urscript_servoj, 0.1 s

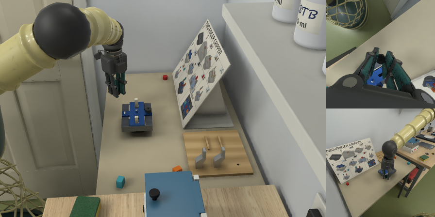R joints 125 17 62 112 -62 -64 -43, 606 89 61, 0 1 -100, 84 54 1, 20. Torso joints 556. Camera 578 -1078 774, 14 81 -57, 98 -18 0
servoj([2.1815, 0.2972, 1.0783, 1.9469, -1.0845, -1.1186, -0.7502])
rq_move(209)
set_torso([0.556])

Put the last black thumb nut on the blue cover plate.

servoj([2.1638, 0.4019, 1.0869, 1.9819, -1.1264, -1.1745, -1.0404])
rq_move(255)
set_torso([0.555])
